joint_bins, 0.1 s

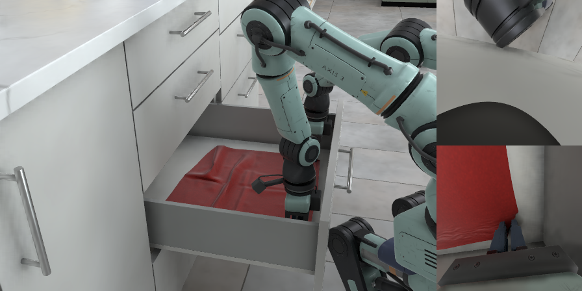R joints -29 77 -43 52 25 51 136, 490 -43 376, 0 0 -100, 71 -70 -1, 13. L joints 17 38 7 129 -101 19 -51, 229 208 378, -2 -4 -100, -71 70 -1, 2. Torso joints 32. Camera -431 761 1075, 77 -41 -48, -49 -87 -3

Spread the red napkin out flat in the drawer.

126 129 124 129 126 124 131 35 128 128 128 128 128 128 128 0 128
